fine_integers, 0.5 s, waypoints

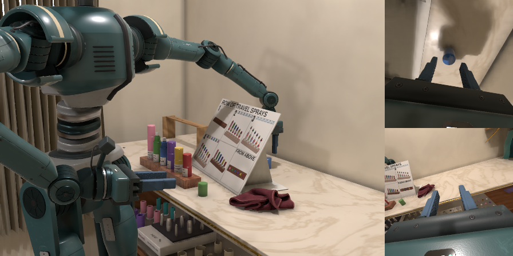R 372 -185 209, 64 77 -8, 77 -64 1, 45. L 341 674 69, 3 0 -100, 57 82 1, 52. Base. Camera 815 -944 497, -44 88 -20, 89 45 0
37202,-18508,20928,-17793,-8440,-16426,4538,34149,67367,6898,9300,29746,76,5187,0,0,0

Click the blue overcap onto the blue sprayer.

37208,-18502,20923,-17794,-8440,-16425,4538,33981,67509,2899,9311,29755,71,5187,-17,9,2
